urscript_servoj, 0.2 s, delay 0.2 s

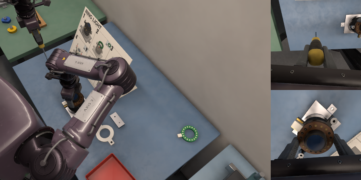R joints 105 -3 -110 105 -67 10 -105, 337 75 974, 0 0 -100, 85 53 0, 78. L joints 165 56 -146 121 -84 36 117, 384 310 1181, 0 0 -100, -35 -94 0, 28. Torso joints 795. Base. Camera 73 -474 1937, 43 32 -85, 64 -77 4
servoj([1.8329, -0.0486, -1.9132, 1.8253, -1.1663, 0.1668, -1.8320]) # right
rq_move(73) # right
servoj([2.8855, 0.9710, -2.5493, 2.1172, -1.4653, 0.6275, 2.0470]) # left
rq_move(189) # left
set_torso([0.795])
set_base([0.000, 0.000, 0.0000])

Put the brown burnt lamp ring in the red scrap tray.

servoj([1.8434, -0.0445, -1.9006, 1.8341, -1.1736, 0.1741, -1.8257]) # right
rq_move(89) # right
servoj([2.8867, 0.9713, -2.5489, 2.1177, -1.4663, 0.6282, 2.0470]) # left
rq_move(255) # left
set_base([0.000, 0.000, 0.0003])
